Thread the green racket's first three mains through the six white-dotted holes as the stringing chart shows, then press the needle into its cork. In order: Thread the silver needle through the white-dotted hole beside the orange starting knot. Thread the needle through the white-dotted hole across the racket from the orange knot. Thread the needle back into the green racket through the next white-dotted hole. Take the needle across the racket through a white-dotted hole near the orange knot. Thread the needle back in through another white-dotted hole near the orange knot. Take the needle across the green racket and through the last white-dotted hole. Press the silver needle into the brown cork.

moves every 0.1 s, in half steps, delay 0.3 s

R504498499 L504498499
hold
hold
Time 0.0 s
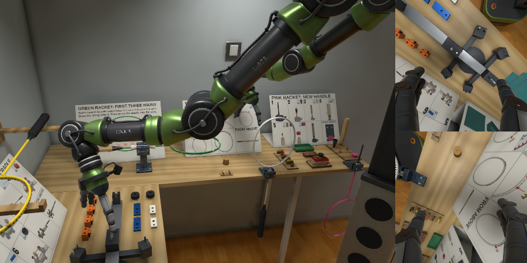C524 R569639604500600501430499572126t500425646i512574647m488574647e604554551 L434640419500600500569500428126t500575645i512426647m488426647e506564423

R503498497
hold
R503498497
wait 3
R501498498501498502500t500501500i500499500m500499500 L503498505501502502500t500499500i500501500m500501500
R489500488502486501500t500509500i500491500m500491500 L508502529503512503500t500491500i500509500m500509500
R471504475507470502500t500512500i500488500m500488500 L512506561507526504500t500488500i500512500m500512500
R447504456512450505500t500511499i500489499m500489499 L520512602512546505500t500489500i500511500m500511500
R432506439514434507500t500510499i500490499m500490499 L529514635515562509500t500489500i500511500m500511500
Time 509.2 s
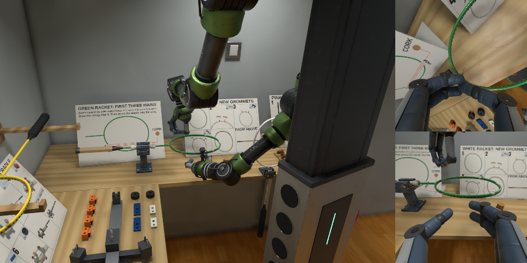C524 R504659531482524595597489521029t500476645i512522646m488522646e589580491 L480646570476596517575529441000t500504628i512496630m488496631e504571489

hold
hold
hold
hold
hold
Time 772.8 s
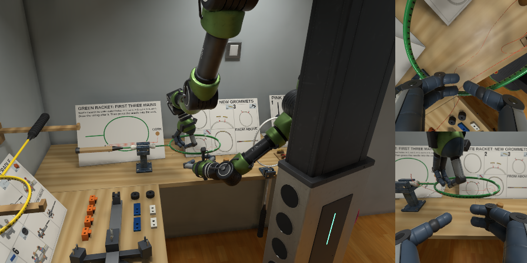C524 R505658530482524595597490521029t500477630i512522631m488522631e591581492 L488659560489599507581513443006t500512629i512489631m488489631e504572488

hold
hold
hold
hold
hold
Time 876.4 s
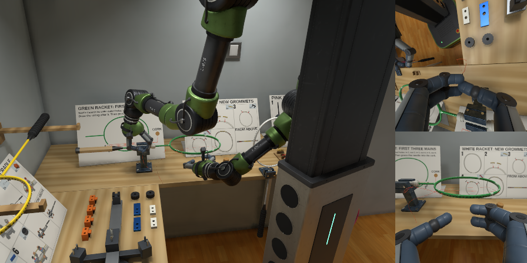C524 R504658530482524595597490521029t500477630i512522631m488522631e591581492 L450649526536593496407536510000t500504628i512496631m488496631e502581462

L519520510503528503500
hold
hold
hold
hold
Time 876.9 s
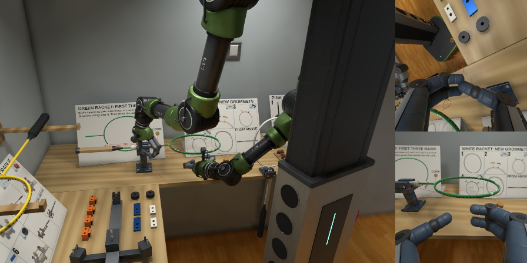C524 R504658530482524595597490521029t500477630i512522631m488522631e591581492 L456658530531594484416534542000t500504628i512496631m488496631e503581464

hold
hold
hold
hold
hold
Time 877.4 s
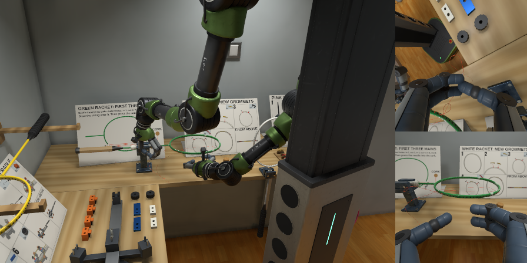C524 R504658530482524595597490521029t500477630i512522631m488522631e591581492 L456658530530594484417534544000t500504628i512496631m488496631e503581464

hold
hold
hold
hold
hold
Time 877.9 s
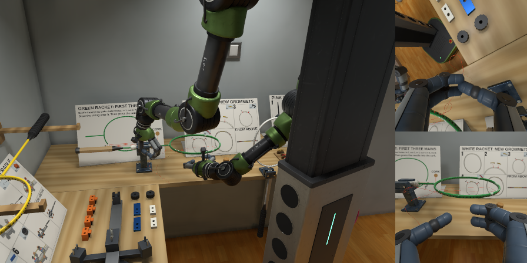C524 R504658530482524595597490521029t500477630i512522631m488522631e591581492 L456658530530594484417534544000t500504628i512496631m488496631e503581464

hold
hold
hold
hold
hold
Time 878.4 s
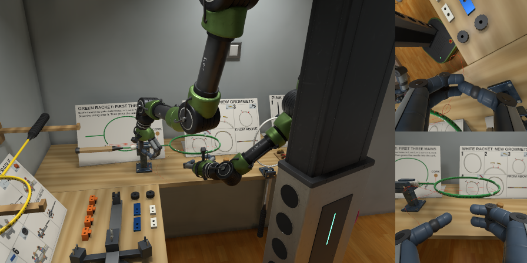C524 R504658530482524595597490521029t500477630i512522631m488522631e591581492 L456658530530594484417534544000t500504628i512496631m488496631e503581464

hold
hold
hold
hold
hold
